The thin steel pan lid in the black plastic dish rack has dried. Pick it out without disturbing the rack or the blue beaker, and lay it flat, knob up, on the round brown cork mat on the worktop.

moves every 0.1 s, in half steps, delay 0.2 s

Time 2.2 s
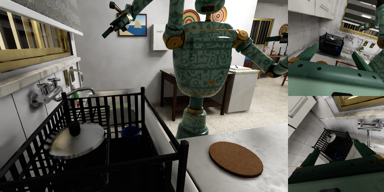C520 R465485435463550421423532556110e544427450 L649496412406507467467498594110e715541482

hold
R501504492
R500512478502500502500
R497524458504498502500
R497536440506498504500
R496544425506498504500
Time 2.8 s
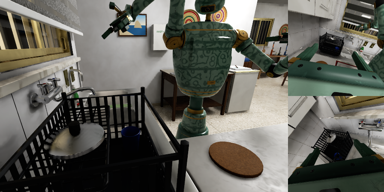C520 R465487432463550422423530556110e545429447 L649496413406507467466498594110e715541482

R497548415508496507496
R497552411508496507500e523568442
R497552409508498507500e524570448
R497552409508498507500
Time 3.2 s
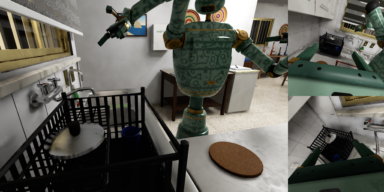C520 R464497415463553424420524555106e547440434 L649496412406507467466498594110e715541482

R497552409508496507500
R497552409508496507500
R497552409506498506497e514568473 L500498502
R497552411506498506507e510562479
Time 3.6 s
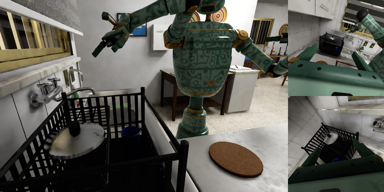C520 R463508395463556426418517555106e552457424 L649496412406507467466498594110e715541482

R497550411508496507500e503558482
R497550409508496507500e499560484
R497550409508498507500e493560485
R497548411508498507500e487554489
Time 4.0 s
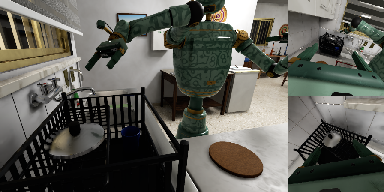C520 R462520374462559428416510553103e554471419 L649496412406507467466498594110e715541482

R497548415506498506497e481546492 Le500502498
R496542423506498506500
R497532436504498506500
R500524452504498504500
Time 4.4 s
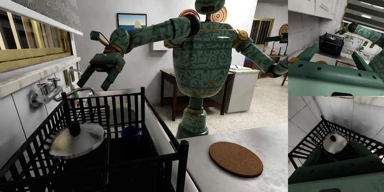C520 R461531355461561431415504552100e551482416 L649496412406507467466498594110e715541482

R499516468
R499506482500498502500
hold
R500498500
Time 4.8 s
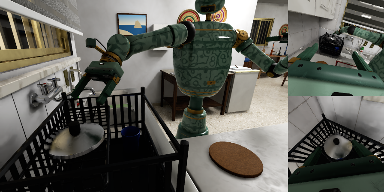C520 R461536346460562432414500551100e546489416 L649496412406507467466498594110e715541482

hold
R500498500500500500492
R496504496
R491512487500500500480
R486526477
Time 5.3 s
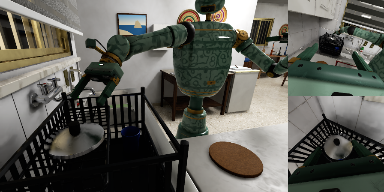C520 R461536345460562432414500551096e546489416 L649496412406507467467498594110e715541482

R480536468500502500489
R481538466
R482538469500500500493
R484532475
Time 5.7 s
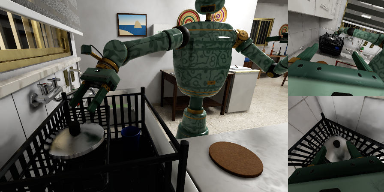C520 R457543339460562432414500551065e537496416 L649496412406507467466498594110e715541482

R487528481500500500496
R491522485
R495516490
R496508494
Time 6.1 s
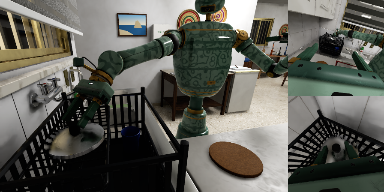C520 R454549334460562433414500551054e529501418 L649496412406507467466498594110e715541482

hold
hold
R502498502498500500460
R502500500498500500460
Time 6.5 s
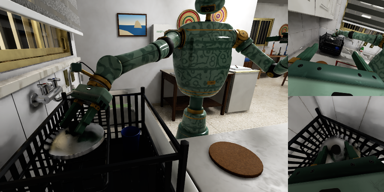C520 R454552332460562433414500551054e526503420 L649496412406507467467498594110e715541482

R500500500500500500460
R498500502500500500490
R498500502500500500490
R502490502500500500490
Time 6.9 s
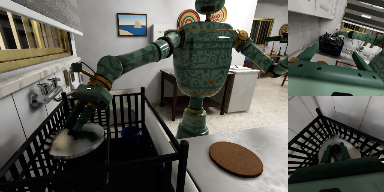C520 R454551332460562432414500551027e526503420 L649496412406507467467498594110e715541482

R506478502
R514458503
R522440506e541452487
R528430506
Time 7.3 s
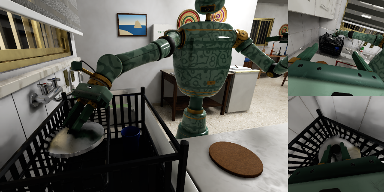C520 R454549333460562432414500551027e530500418 L649496412406507467467498594110e715541482

R529430508
R526438506
R522452504
R514470503
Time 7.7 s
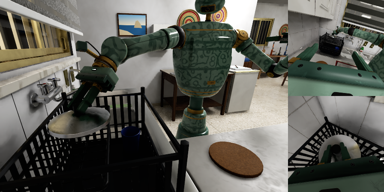C520 R459536334460561432414500551027e537491416 L649496412406507467467498594110e715541482

hold
hold
hold
R498498502e502514500
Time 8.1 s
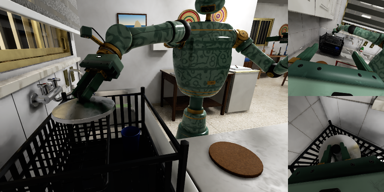C520 R463529334460562432414500551027e541487416 L649496412406507467467498594110e715541482

Re502538498
R500498502e504552500
R500498502e500558502
Re496558506
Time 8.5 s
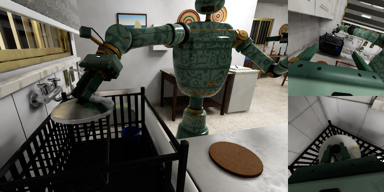C520 R462530334460562432414500551027e542494416 L649496412406507467467498594110e715541482

Re489556507
Re483556511
R500498502e479554514
Re475550516
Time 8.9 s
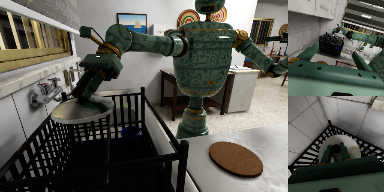C520 R462529334460562432414500551027e540504417 L649496412406507467467498594110e715541482

R512498505500498500500
R529498508500494500500e518528505
R555496514500490502500e544530505
R579496520500488502500
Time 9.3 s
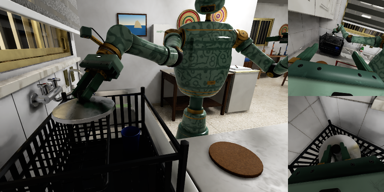C520 R463530335460562432414500551027e537513420 L649496412406507467467498594110e715541482

R596496524500486500500
R606498526500482500500
R608498527500482500500e570540524
R610498527500482500500
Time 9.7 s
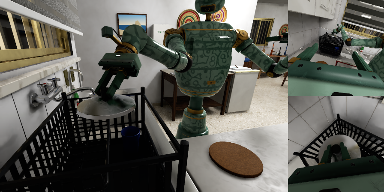C520 R480529338466561429410500543027e550521421 L649496412406507467467498594110e715541482

R610498527502482500500
R610498527502482500500
R610500527500482498500e553532536
R610504527500482498500e531552545
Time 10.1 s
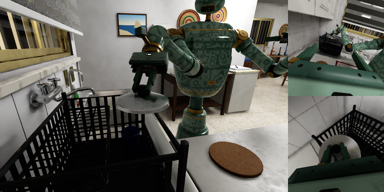C520 R507529345477561424404499528027e570530429 L649496412406507467467498594110e715541482

R608514527500480500500e510564553
R604526526500480500500e497568558
R600538526500482500500e491568561
R596550526500486500500e487564563
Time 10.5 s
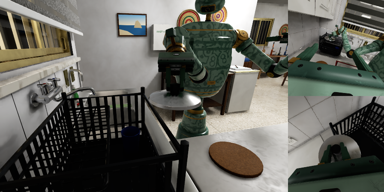C520 R531531350488561422401500515027e574543440 L649496412406507467467498594110e715541482

R590560523500488500500e481560567
R583568521500490500500e475554566
R579576520500490498500e481544565
R575578520500490500500e479538561
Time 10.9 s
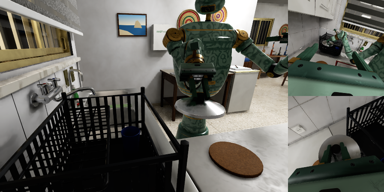C520 R552543355496561421400499504027e570556455 L649496412406507467467498594110e715541482

R573580520500490500500e468536556
R573580520500488500500e466530549
R571580520500488500500e469522542
R569580519500486500500e481516539
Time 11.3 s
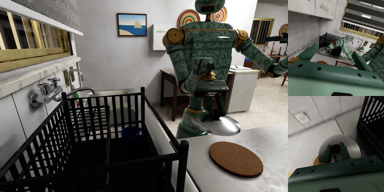C520 R570561359502562421400500497027e565563467 L649496412406507467467498594110e715541482

R567584519500488500500e485512533
R565584517498494500500e488510525
R555580514498496500500e487508515
R543574513500496500500e497504512
